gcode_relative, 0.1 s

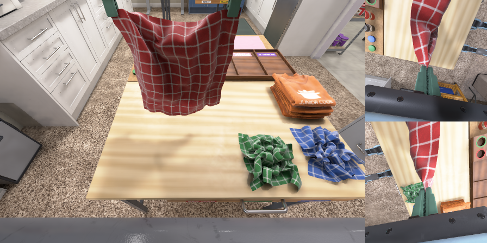R 558 -100 1173, 0 0 -100, 100 0 0, 2. L 560 144 1174, 0 0 -100, -100 0 0, 2. Base. Head 0 53. Camera 199 1 1271, 61 0 -80, 0 -100 0

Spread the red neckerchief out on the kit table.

T1 G91 G1 X0.0 Y0.0 Z0.0 A0.0 B0.0 C0.0 S0.0
T2 G91 G1 X0.3 Y0.1 Z0.2 A0.0 B0.0 C0.0 S0.0
M100 (base) -5.8 11.3 0.0
